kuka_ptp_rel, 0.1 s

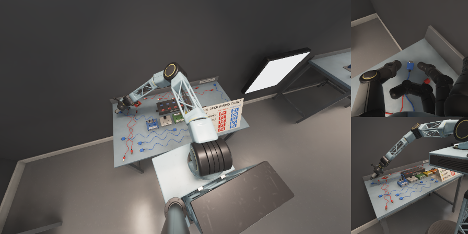R joints 11 84 52 85 45 -17 -20, 864 419 944, 47 53 -70, 74 -67 -1, 41, tips 0 -33 175, 30 126 155, 0 31 178, -30 -26 120. Torso joints 746. Camera 3 177 1883, 49 -21 -85, -39 -92 0

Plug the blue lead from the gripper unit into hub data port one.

PTP_REL {A1 0.58, A2 2.81, A3 1.99, A4 -1.07, A5 -3.43, A6 -0.92, A7 0.79}
GRIP(40.4)
